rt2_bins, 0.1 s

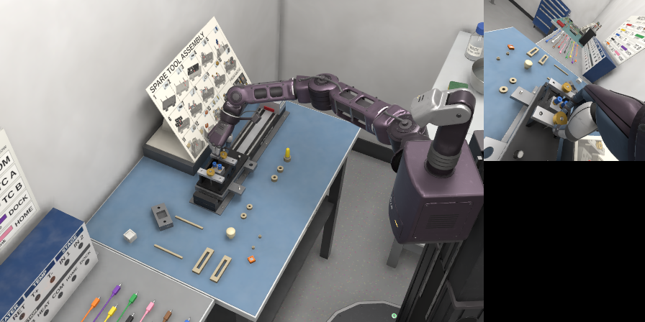R 550 -397 980, 0 0 -100, 67 74 0, 10, tips 12 23 105, 13 54 105, 5 37 62, -8 34 55, -18 33 50. Base. Camera 513 865 2391, -1 -66 -75, -100 3 -2

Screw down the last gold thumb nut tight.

0 128 127 128 128 128 113 255 129 133 124 130 123 124 128 128 128 128 128 128 129 128 128 128 128 128
